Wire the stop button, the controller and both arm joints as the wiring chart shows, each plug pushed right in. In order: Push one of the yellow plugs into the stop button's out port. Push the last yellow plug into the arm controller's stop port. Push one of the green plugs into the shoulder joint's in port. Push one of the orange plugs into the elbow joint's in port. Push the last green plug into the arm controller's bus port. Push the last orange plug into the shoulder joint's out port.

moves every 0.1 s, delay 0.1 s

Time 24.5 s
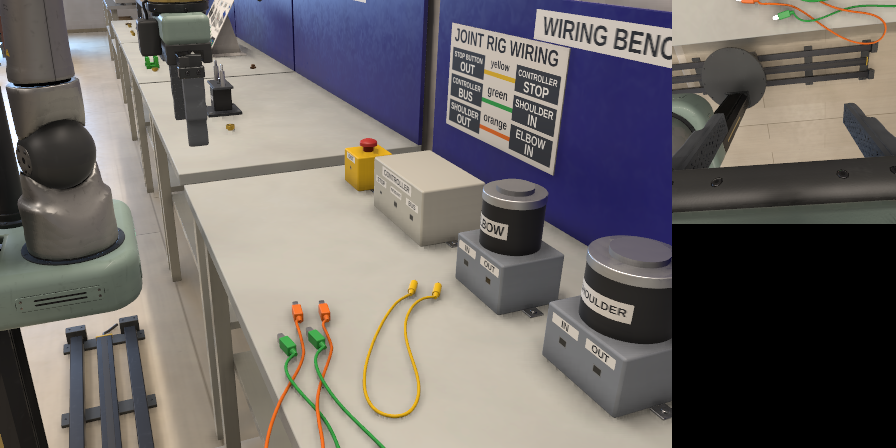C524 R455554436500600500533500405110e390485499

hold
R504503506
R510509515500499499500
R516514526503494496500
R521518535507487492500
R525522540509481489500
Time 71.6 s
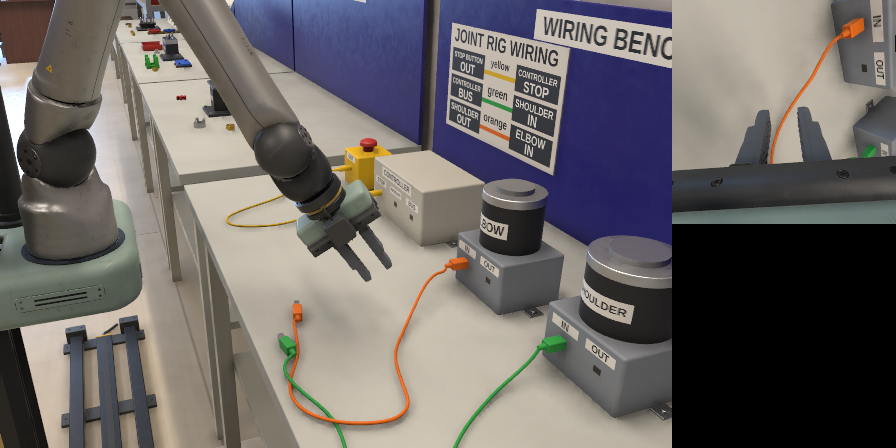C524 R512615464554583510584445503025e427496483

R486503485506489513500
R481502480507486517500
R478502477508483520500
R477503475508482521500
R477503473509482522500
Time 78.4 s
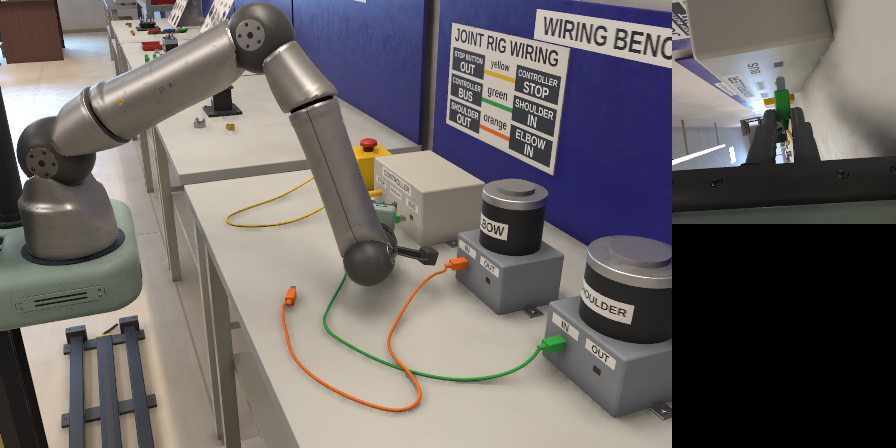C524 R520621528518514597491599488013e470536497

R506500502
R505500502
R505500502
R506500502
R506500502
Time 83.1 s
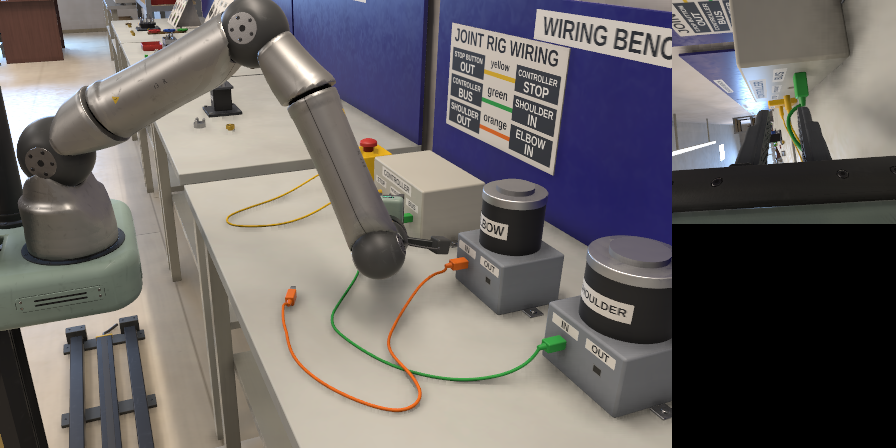C524 R521614520517516597501599483025e467532494

R477497474485485481500
R476500474485484481500
R476502474485484480500
R476503474485485480500
R477504472485485481500
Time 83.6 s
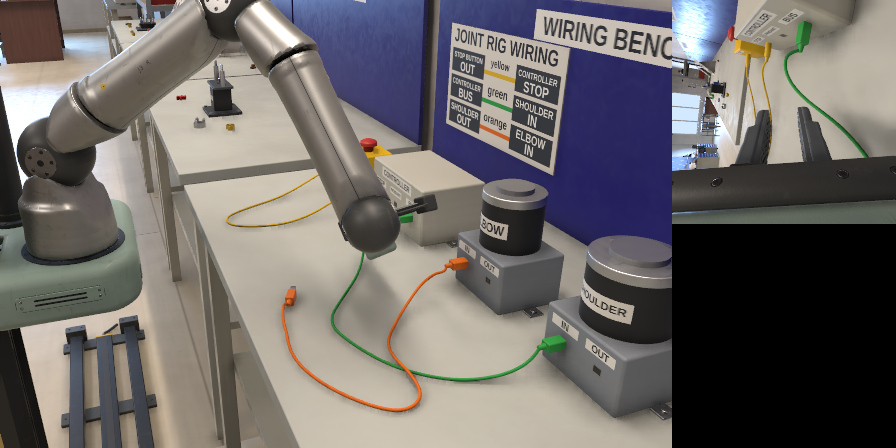C524 R508612505501539592541584464025e461523493

R478505471485485481500
R479505471485485481500
R478504471485485481500
R479504472485485481500
R479504472485485481500
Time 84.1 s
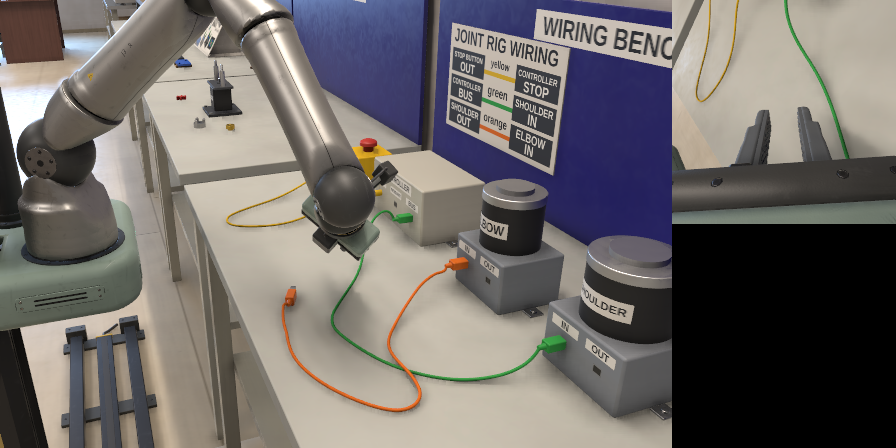C524 R496614489497564577578550462025e454514493

R479504472484485481500
R479503472485485482500
R477502470486487484500
R477502468488489486500
R480501473493493491500
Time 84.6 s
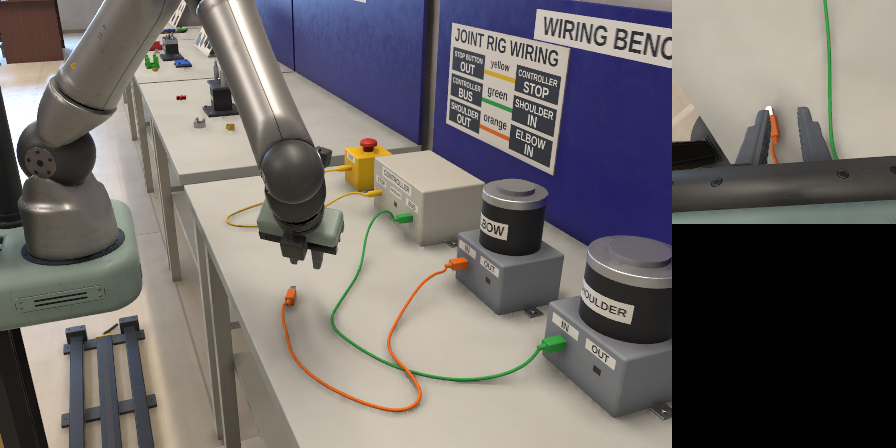C524 R484616473504583556597510478025e442504492

R485501480497497496500
R492500489
hold
hold
hold
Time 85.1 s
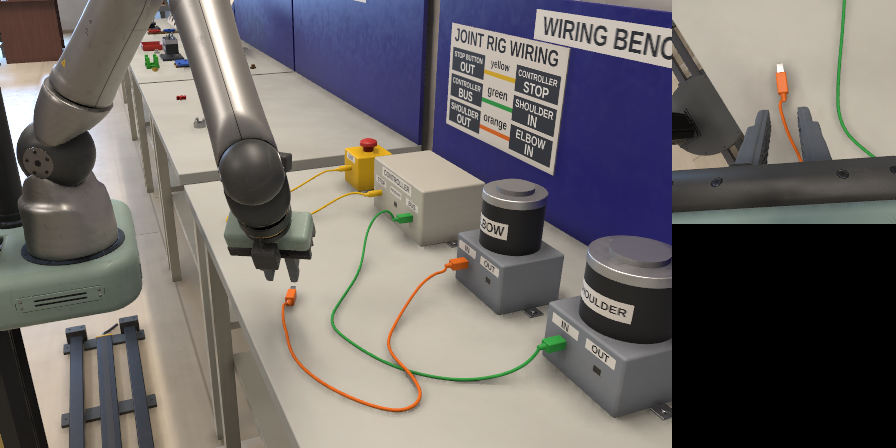C524 R477616464509586551599499484025e439502489

R502510509500499501500
R503520519500497500500
R503527522500497500500
R502530519500497500500
R502526512
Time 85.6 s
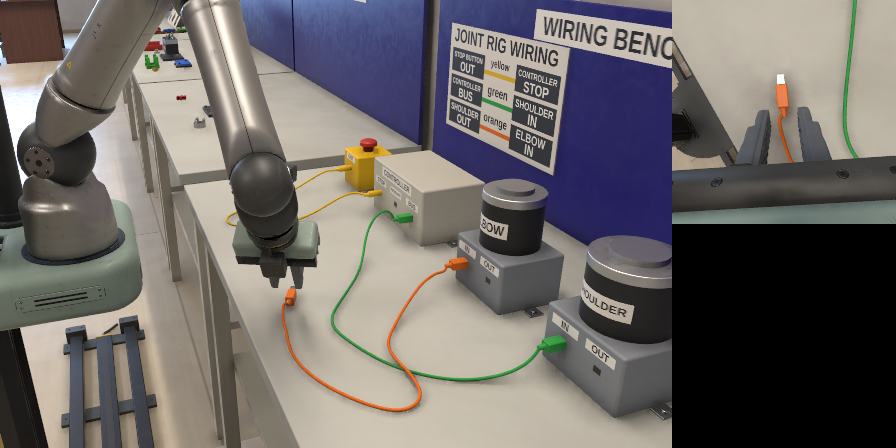C524 R478624470506586551599500487025e443505490

R500518505
R499509501
hold
hold
hold
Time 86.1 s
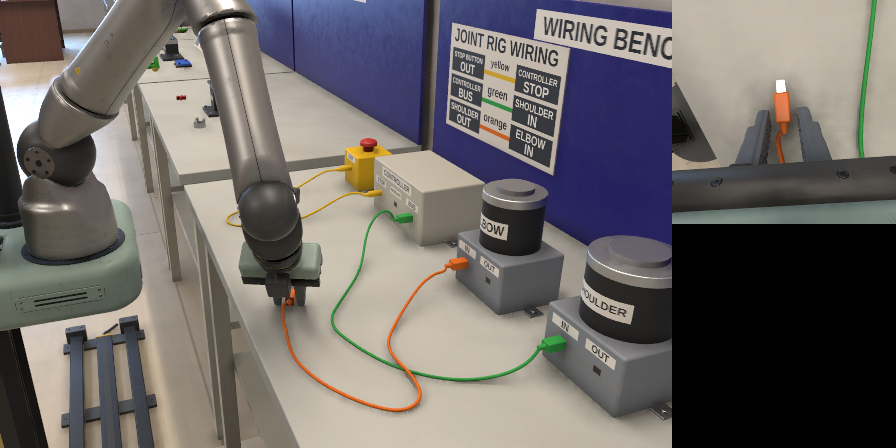C524 R479632474506586551599500489025e447509490

R500500500500500500475
hold
hold
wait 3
R500489501
R501478501500501501500
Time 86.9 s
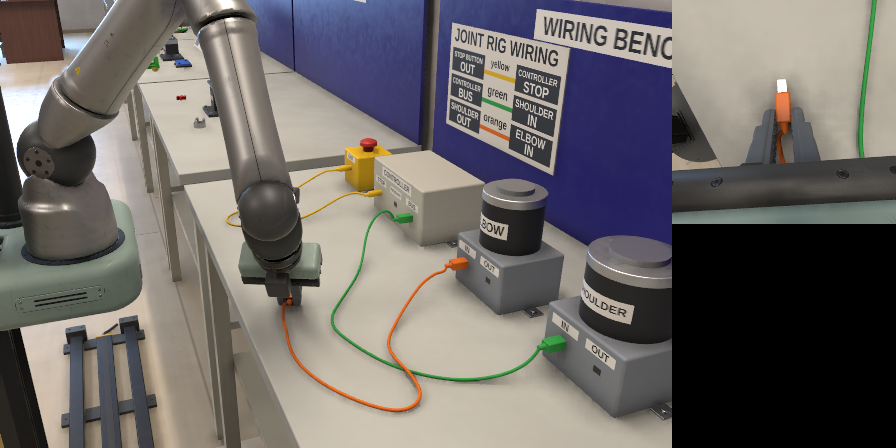C524 R479632474506586551599500489013e447509490

R506474503502506505500
R513476505504511509500
R519481506505515512500
R523485507506518514500
R526488508507519515500
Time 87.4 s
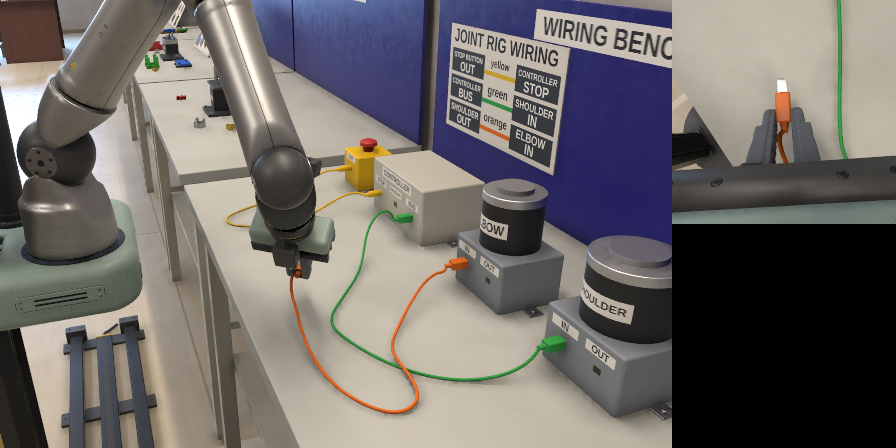C524 R484620476504584554596513474013e444505494

R527489508507520515500
R527491508507519515500
R527493508506518514500
R526494508505515511500
R523494507504511508500
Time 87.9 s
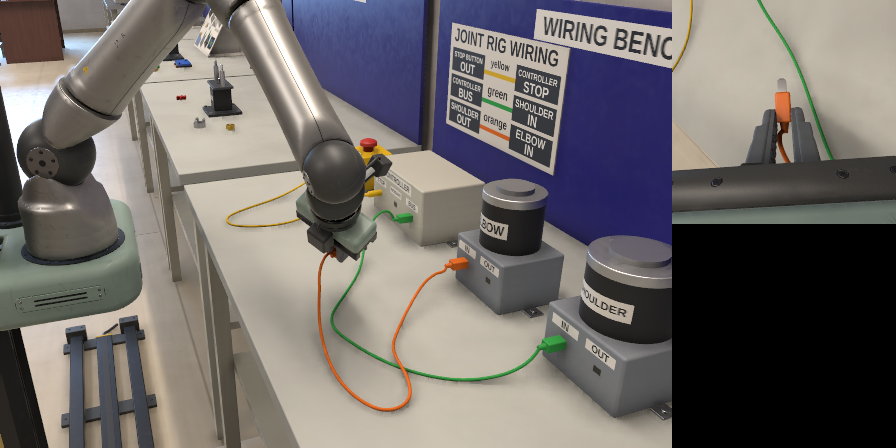C524 R498614480501577563573543447013e452512496

R514496504502506504500
R505499502501502501500
hold
hold
hold
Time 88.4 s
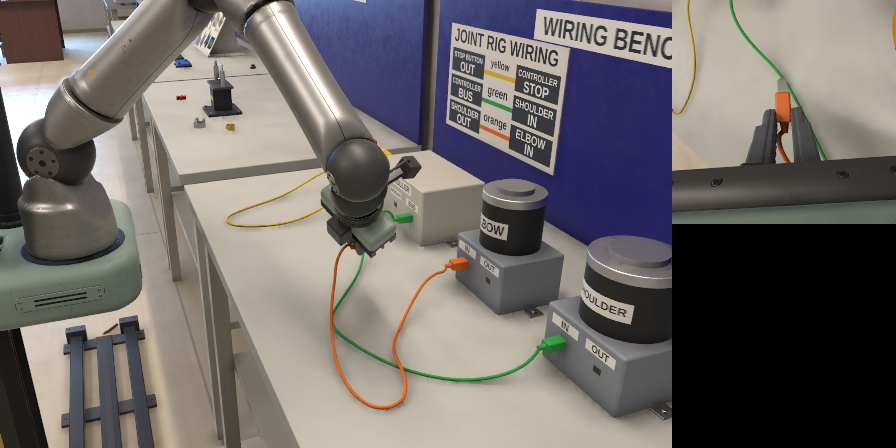C524 R505613482502575566563550441013e454514496

B500494500
B500485500
B500474500
B501464500
R500500499 B501455500
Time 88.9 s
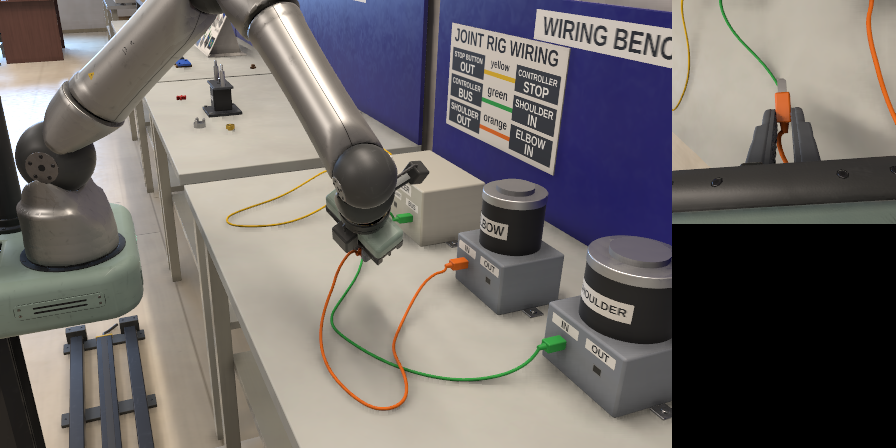C524 R507613475502575566564550441013e456514491

B500447500
B500442500
B501438500
B501435501
B501434501
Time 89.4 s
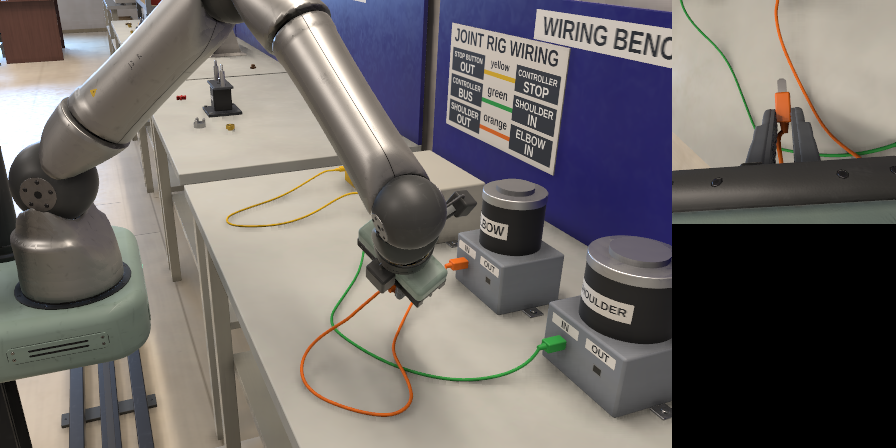C524 R518613445502575566564550441013e466514463

B501435500
B500439500
B500444500
B501450500
B501457500
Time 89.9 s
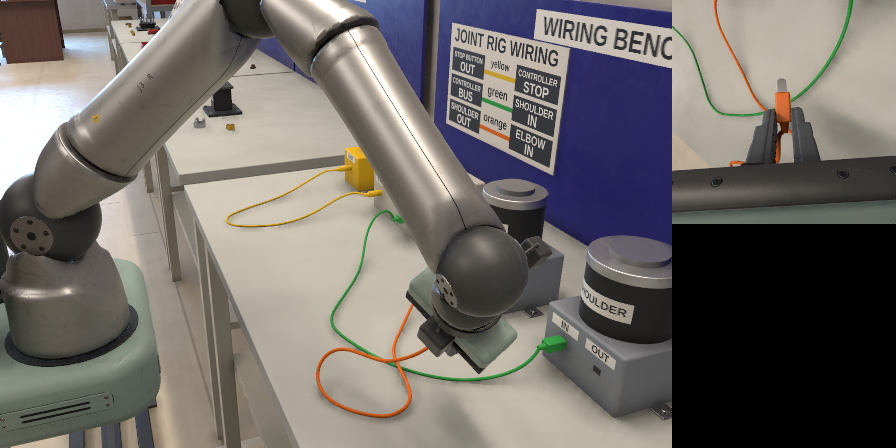C524 R530613413502575566564550441013e478514430

B500466500
B500476500
B500487500
hold
hold
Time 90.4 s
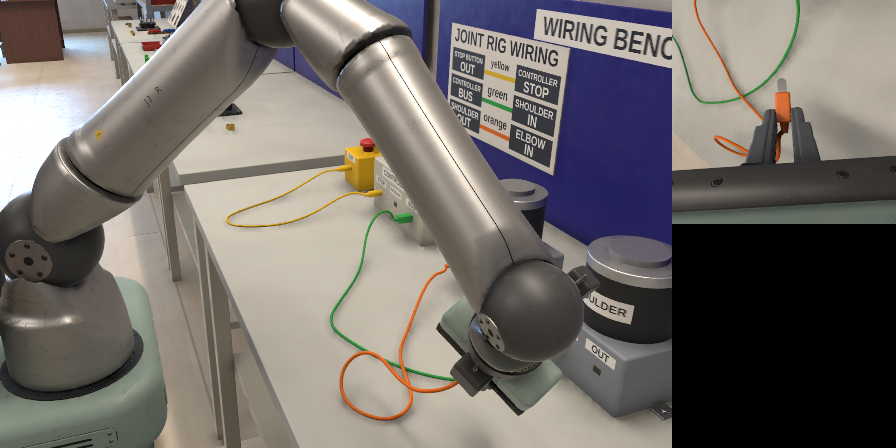C524 R535613400502575566564550441013e484514414

hold
hold
hold
hold
R511505504501501501500
R521509507503502503500
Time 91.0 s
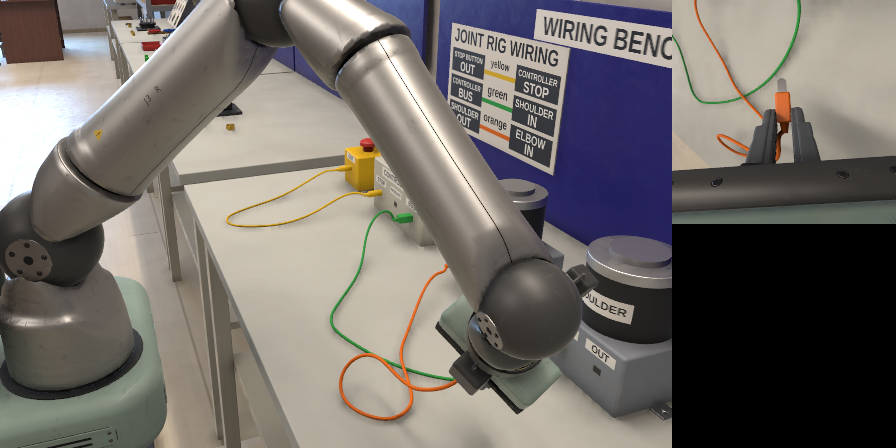C524 R535613400502575566563550441013e484514414

R522508508509506508500
R516504508516510512500
R514503508519513515500
R515503508520514517500
R515502508521514517500
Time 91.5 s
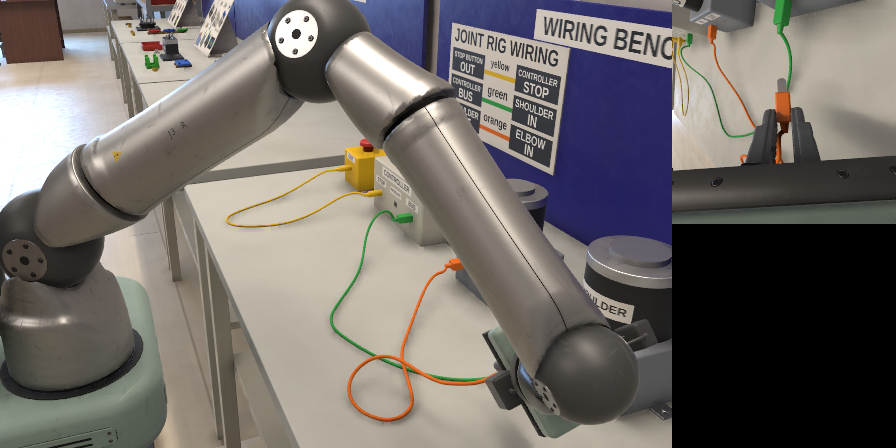C524 R545616405500557582541575448013e493526409

R515503508521514516500
R515503507521513516500e507524475
R516504506520513516500e503521471
R515504505518512515500e499517471
R515505506515510512500e500517478
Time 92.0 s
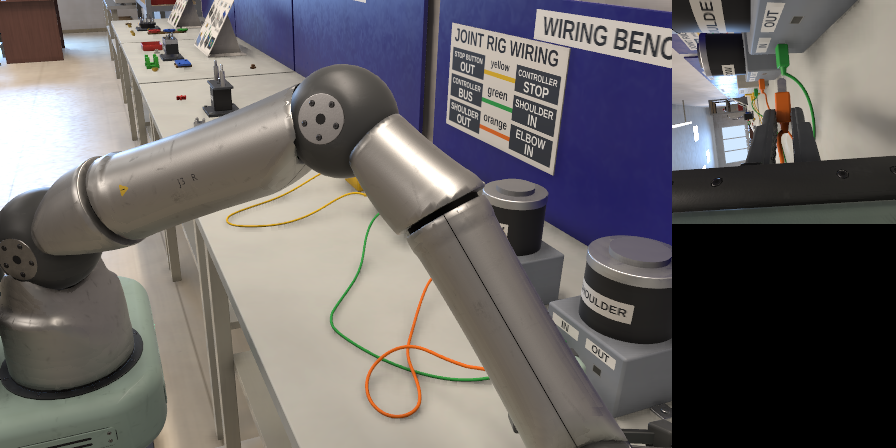C524 R554618409510523597503597477013e498540396

R516507505509506507500e503517488
R515509505e505514498
R509506503500501500500
R503502501500501500500
hold
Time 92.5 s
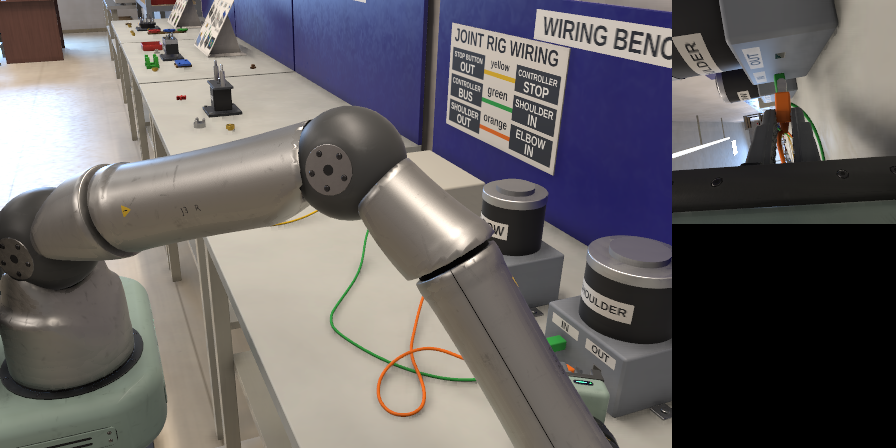C524 R561621411516513598492599488013e500548390

hold
R503501500499500501500
R506501500499500502500
R508502500
R508502501
R507501502
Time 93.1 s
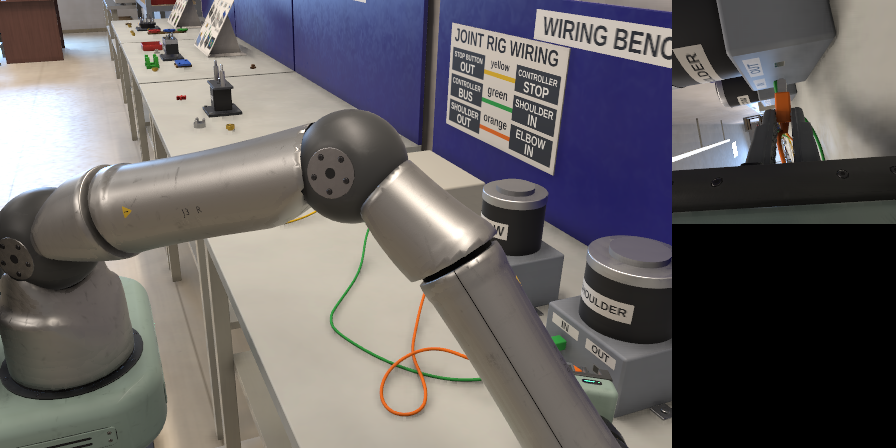C524 R563621411516514598491599487013e500549390

R506500502500501500500
R506500501
R506500502
R506500502
R506500502
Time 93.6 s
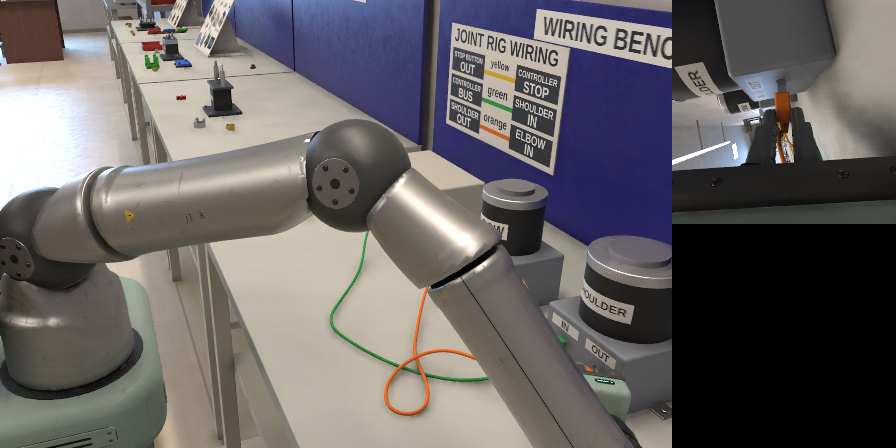C524 R566622412517514598491599487013e501551391

R507501503
R508501504
R508501504
R508501504
hold
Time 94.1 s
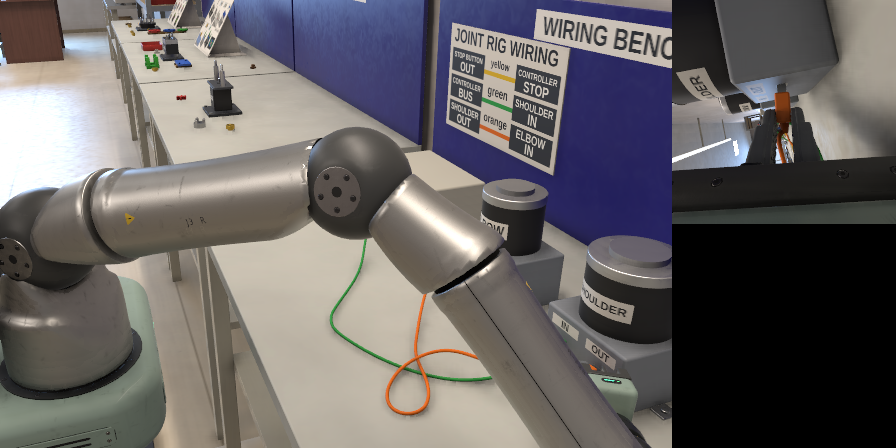C524 R567621412515514598490599488013e502553390

hold
hold
R508501504500502498500
R509501505500503497500
R510501505500504498500
R511500506
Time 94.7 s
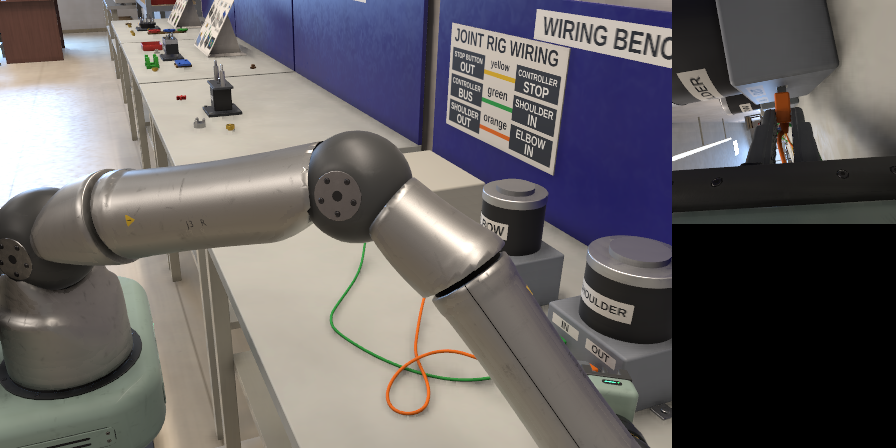C524 R568622413516513598492599488013e502554390

R512500506
R513500506
R513500506
R513499506
R513499507
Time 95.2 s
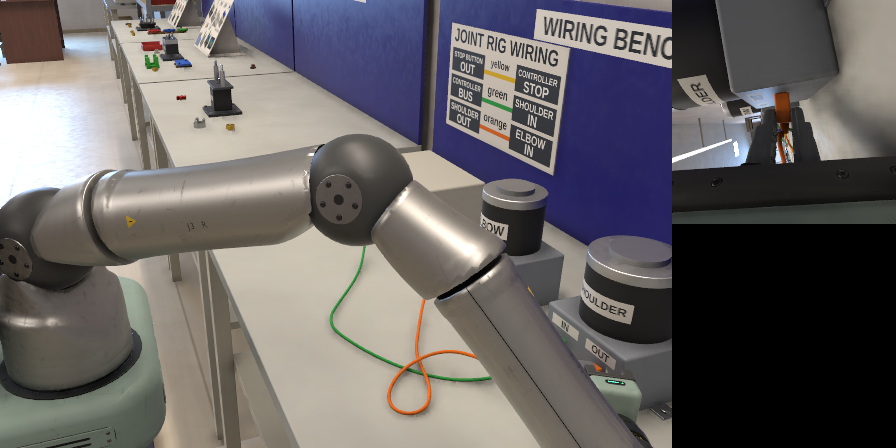C524 R569622413516512598492599489013e502555390

R514499507
hold
hold
R507498505
R505498504
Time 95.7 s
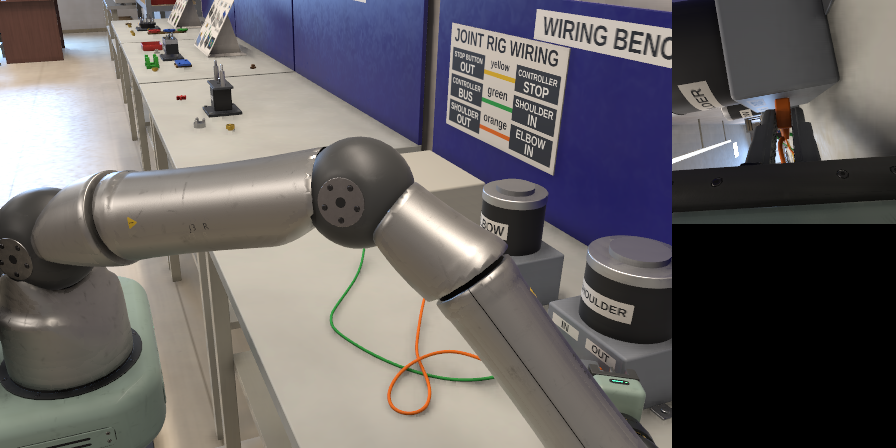C524 R570622413517513598492599488013e502555391

R503498503500502499500
hold
hold
R501498502500501499514
R500498501500501499512
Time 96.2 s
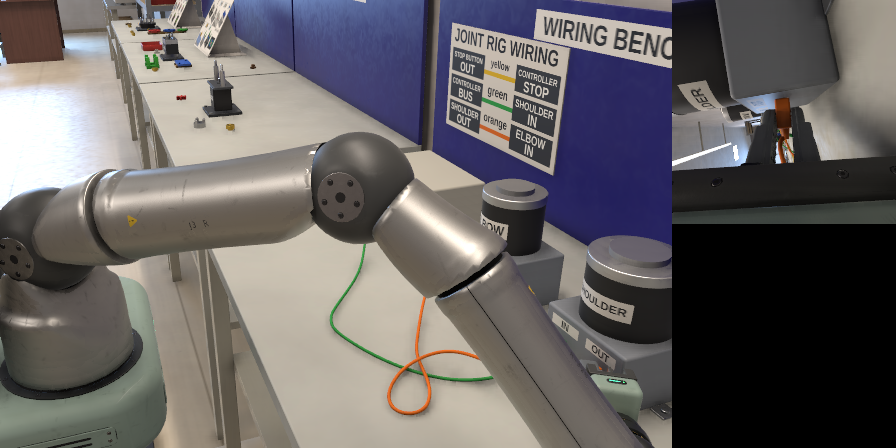C524 R570622413518513597492599489013e502554391

R498500500
hold
hold
hold
hold
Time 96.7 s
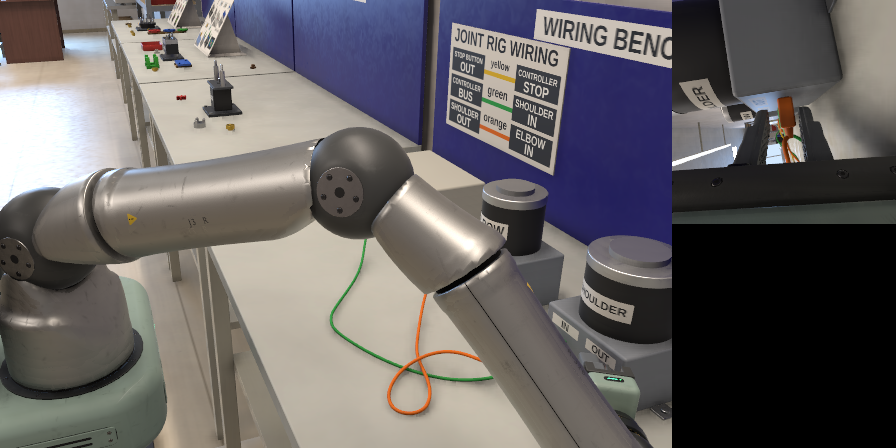C524 R570622414519512597493599489025e502553391

hold
hold
R498497490
R495492479
R490481474
R485470474
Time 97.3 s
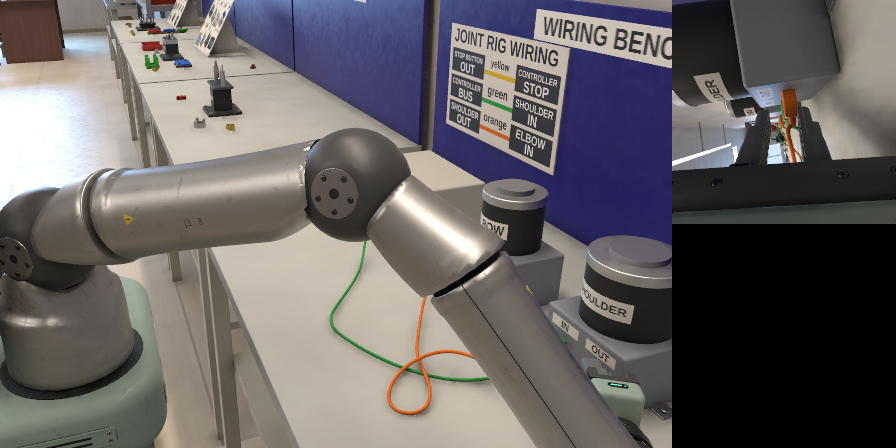C524 R569619408520512597493599489025e501553389

R479462479e480467485
R475459484e476461487
R473461487e475462490
R474467491e475467491
R479474493e481476495
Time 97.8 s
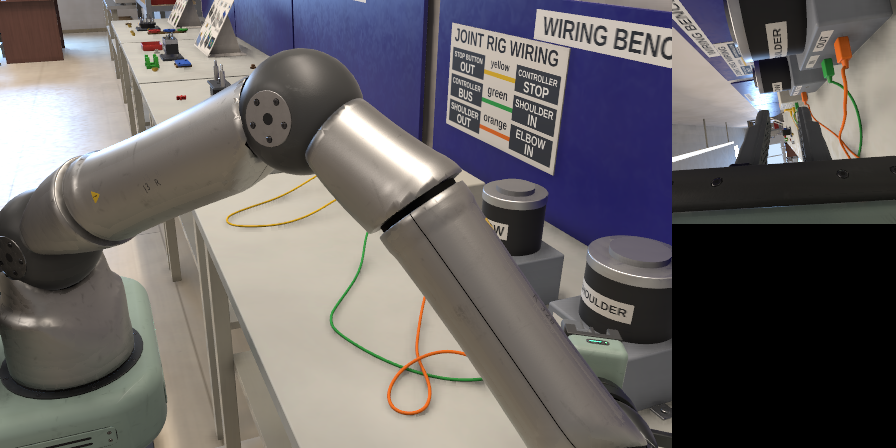C524 R556599398520513597493599489025e490535382

R485481496500499500500
R493491498
R498497499
hold
hold
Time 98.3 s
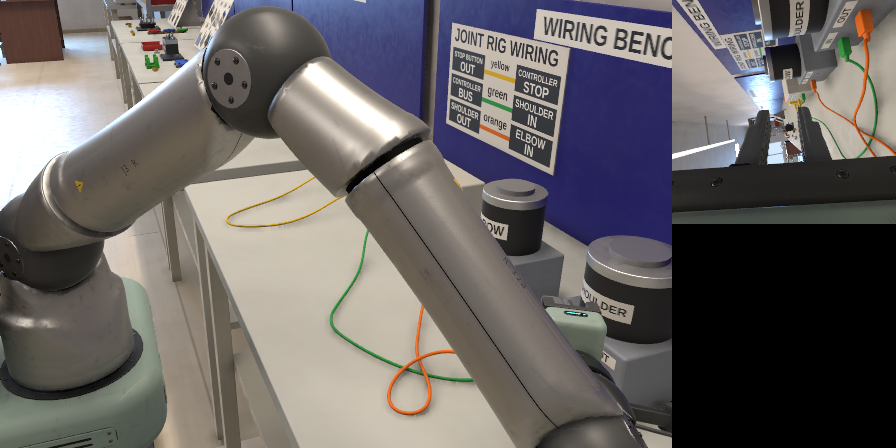C524 R551592396519513597493599488025e484527382

hold
hold
hold
hold
hold
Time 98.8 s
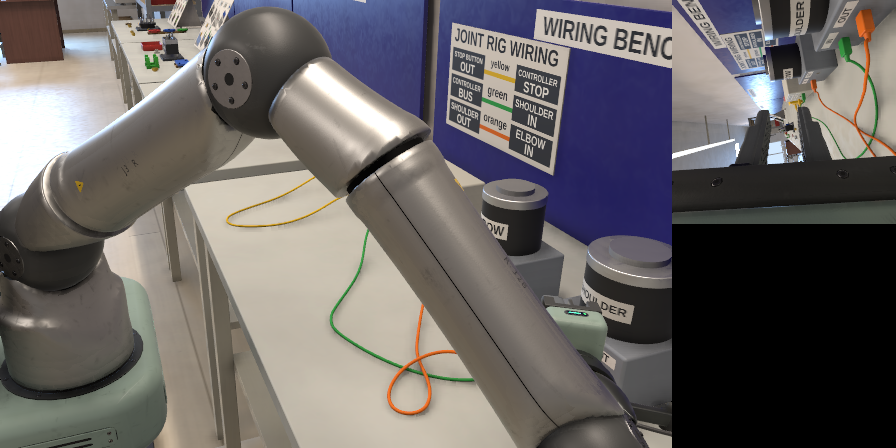C524 R551592396519513597493599488025e484527382

hold
